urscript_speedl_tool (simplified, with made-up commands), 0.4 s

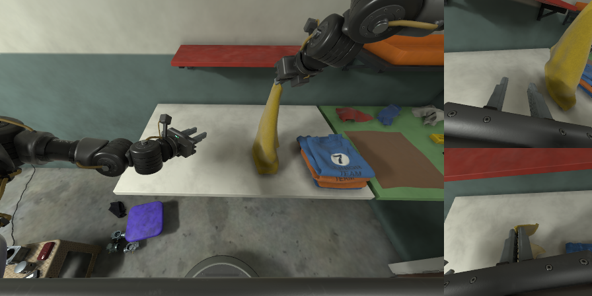R 188 241 504, -16 70 70, 98 0 22, 4. L -85 398 423, 54 31 78, 82 0 -57, 36. Base. Head 0 49. Camera 1392, 0 75 66, 100 0 0

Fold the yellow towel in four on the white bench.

right: speedl(in_tool([0.161, -0.058, -0.135, -0.17, 0.46, 0.12]), a=5)
right: rq_move(252)
left: speedl(in_tool([0.000, 0.000, 0.000, 0.00, 0.00, 0.00]), a=5)
left: rq_move(172)
set_base([0.000, 0.000, 0.000])
set_head([0.00, 0.00])
